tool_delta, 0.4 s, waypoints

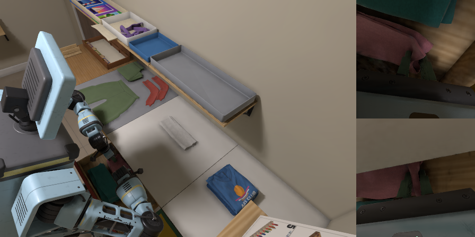R -232 1139 491, 5 97 23, 64 14 -75, 18. L -364 1140 648, 23 97 2, -63 14 77, 22. Base. Camera 1831, 3 75 66, 100 -3 0

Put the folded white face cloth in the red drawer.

R500513497500500500529 L499512497500500500526 B500500500
